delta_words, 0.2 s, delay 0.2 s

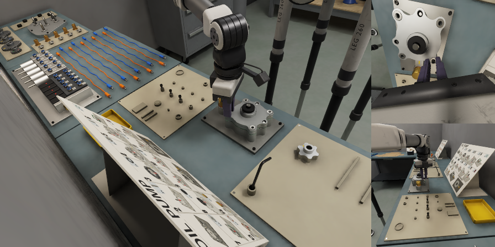R 62 460 493, 0 100 0, -43 0 -90, 15. Base. Camera 527, -9 71 70, 99 13 0

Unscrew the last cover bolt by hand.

R right 0 cw 50
